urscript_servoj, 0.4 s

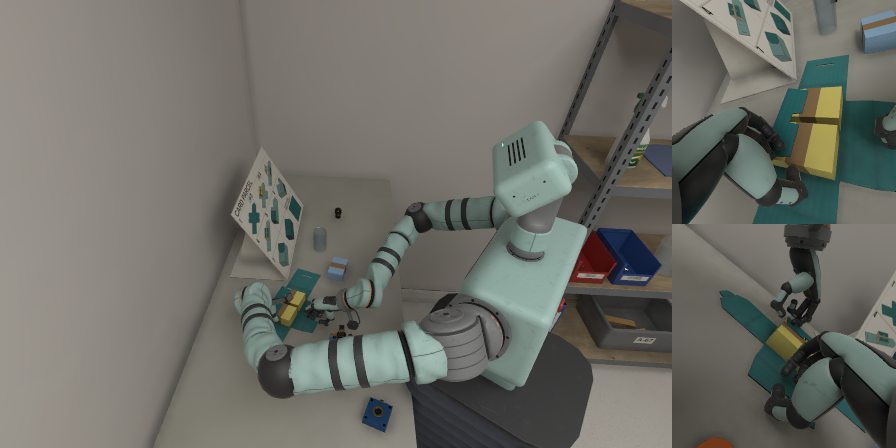R joints 70 12 -91 89 33 -79 123, 442 128 16, 20 17 -96, 93 27 24, 4, tips 15 27 90, 15 52 91, 5 36 62. L joints 62 54 -74 77 110 -46 15, 540 192 33, -27 -21 -94, -86 50 13, 14, tips 14 -20 90, 15 -56 90, 6 -37 63. Torso joints 306. Base. Camera -22 689 958, 46 -64 -62, -80 -60 3
servoj([1.2225, 0.2104, -1.5885, 1.5577, 0.5769, -1.3811, 2.1475]) # right
rq_move(241) # right
set_thumb([0.015, 0.027, 0.090]) # right
set_index([0.015, 0.052, 0.091]) # right
set_middle([0.005, 0.036, 0.062]) # right
servoj([1.0904, 0.9431, -1.2939, 1.3472, 1.9250, -0.8103, 0.2668]) # left
rq_move(211) # left
set_thumb([0.014, -0.020, 0.090]) # left
set_index([0.015, -0.056, 0.090]) # left
set_middle([0.006, -0.037, 0.063]) # left
set_torso([0.306])
set_base([0.000, 0.000, 0.0000])

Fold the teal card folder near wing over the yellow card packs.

servoj([1.1968, 0.1954, -1.6056, 1.5163, 0.5278, -1.3474, 2.1498]) # right
rq_move(240) # right
set_thumb([0.014, 0.027, 0.089]) # right
set_index([0.015, 0.052, 0.092]) # right
set_middle([0.005, 0.037, 0.063]) # right
servoj([1.0908, 0.9240, -1.2948, 1.3140, 1.9377, -0.8247, 0.2556]) # left
rq_move(193) # left
set_index([0.013, -0.067, 0.095]) # left
set_base([0.000, 0.000, -0.0001])
